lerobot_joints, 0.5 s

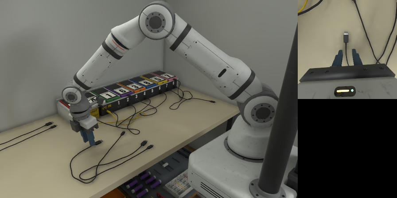R joints -41 47 89 -10 49 128, 519 361 36, 2 -15 -99, -99 -16 0, 28. Torso joints 544. Base. Camera -250 708 600, 69 -58 -43, -65 -76 0
{"j1.pos": -41.0, "j2.pos": 47.0, "j3.pos": 89.4, "j4.pos": -9.6, "j5.pos": 48.6, "j6.pos": 128.2, "grip.pos": 26, "t1.pos": 543.7, "forward.pos": 0.0, "left.pos": 0.0, "turn_left.pos": 0.0}

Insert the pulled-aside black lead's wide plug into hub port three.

{"j1.pos": -38.1, "j2.pos": 45.9, "j3.pos": 92.2, "j4.pos": -11.2, "j5.pos": 48.1, "j6.pos": 131.5, "grip.pos": 26, "t1.pos": 543.7, "forward.pos": 0.0, "left.pos": 0.0, "turn_left.pos": 0.0}
